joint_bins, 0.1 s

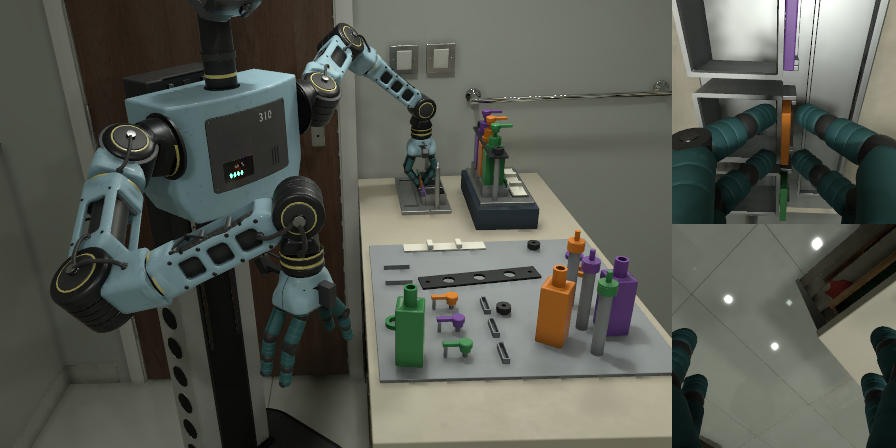R joints 55 45 -44 104 70 -114 -44, 470 -231 187, 0 0 -100, 0 100 0, 112, tips 19 -66 131, 19 66 131, -19 66 131, -19 -66 131. L joints 58 127 -110 83 118 -47 -15, 43 703 56, -3 5 -100, -75 -66 -2, 11, tips 19 15 131, 19 -12 131, -19 -13 131, -19 14 131. Torso joints 729. Base. Camera 987 -733 720, -61 67 -43, 76 65 -4

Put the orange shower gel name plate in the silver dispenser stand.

128 128 128 128 128 128 128 255 128 128 128 128 128 128 128 128 128 128 128 128 128 128 128 128 128 128 128 61 128 127 128 128 130 128 128 128 128 128 128 128 128 128 128 128
